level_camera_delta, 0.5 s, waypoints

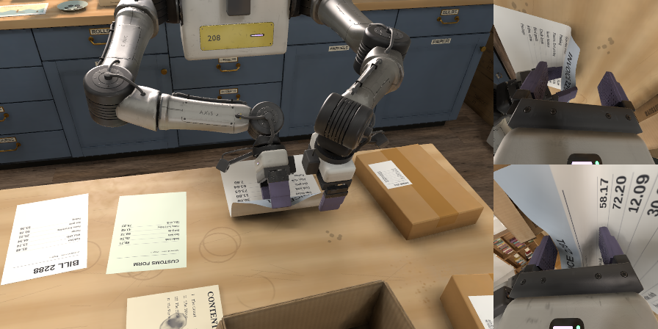R 70 600 612, 15 67 -73, -13 74 66, 71. L 154 534 597, -4 98 20, 19 21 -96, 85. Base. Camera 1503, 1 63 78, 100 -1 0

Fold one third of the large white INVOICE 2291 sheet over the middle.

R500504501500500500502 L496537521506500501470 B500500500
